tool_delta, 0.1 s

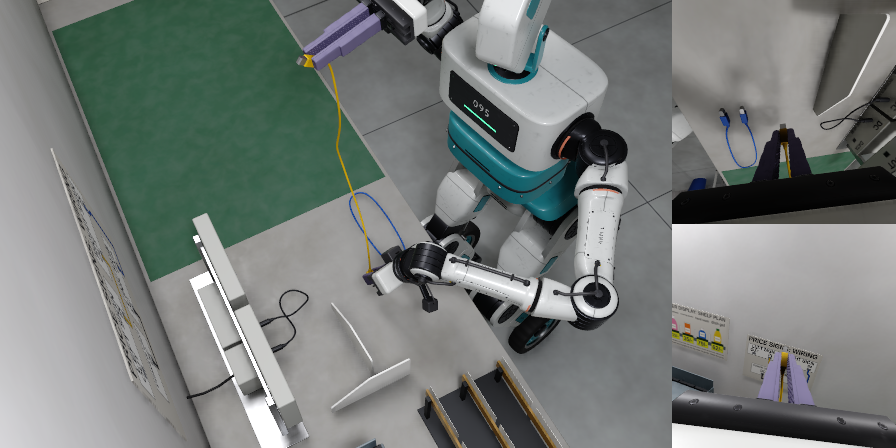R -92 799 799, -80 14 -58, -59 -7 80, 12. L -30 1429 755, -42 84 34, -77 -13 -63, 14. Base. Camera 1522, -7 85 53, 100 8 0

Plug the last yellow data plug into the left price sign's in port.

R485546515503497508489 L506517474499506512487 B500500500
